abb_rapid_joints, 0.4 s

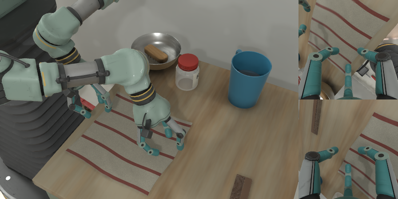R joints 89 16 -97 64 -132 80 35, 710 -107 59, 42 -2 -91, -90 7 -42, 57, tips 0 -37 147, 31 18 147, -31 18 146. L joints 92 0 -100 101 -147 103 -50, 487 -93 67, 42 -1 -91, -48 -85 -21, 54, tips 0 35 147, 30 -17 147, -30 -17 147. Torso joints 396. Camera 922 -551 759, -34 58 -74, 87 48 -2
T_ROB_R: MoveAbsJ [88.6,15.7,-97.3,64.3,-131.8,79.9,35.4], vmax, fine, tool0;
T_ROB_R: g_MoveTo 56.7;
T_ROB_R: Set_thumb [0.0,-36.9,146.5];
T_ROB_R: Set_index [31.2,18.1,146.7];
T_ROB_R: Set_middle [-31.3,17.8,146.3];
T_ROB_L: MoveAbsJ [91.8,-0.2,-99.5,101.1,-147.0,102.9,-49.8], vmax, fine, tool0;
T_ROB_L: g_MoveTo 53.6;
T_ROB_L: Set_thumb [0.0,34.8,146.8];
T_ROB_L: Set_index [30.2,-17.2,146.7];
T_ROB_L: Set_middle [-30.3,-17.4,146.8];
Set_torso [396.0];

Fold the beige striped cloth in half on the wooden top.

T_ROB_R: MoveAbsJ [86.7,15.4,-97.3,63.1,-134.6,75.3,36.6], vmax, fine, tool0;
T_ROB_R: g_MoveTo 53.3;
T_ROB_R: Set_thumb [0.0,-34.7,147.0];
T_ROB_R: Set_index [30.8,17.8,146.8];
T_ROB_R: Set_middle [-30.6,17.8,146.4];
T_ROB_L: MoveAbsJ [90.7,-1.3,-102.4,99.7,-148.3,99.4,-47.2], vmax, fine, tool0;
T_ROB_L: g_MoveTo 53.7;
T_ROB_L: Set_index [30.4,-17.5,146.8];
T_ROB_L: Set_middle [-30.1,-17.0,146.9];
Set_torso [393.7];
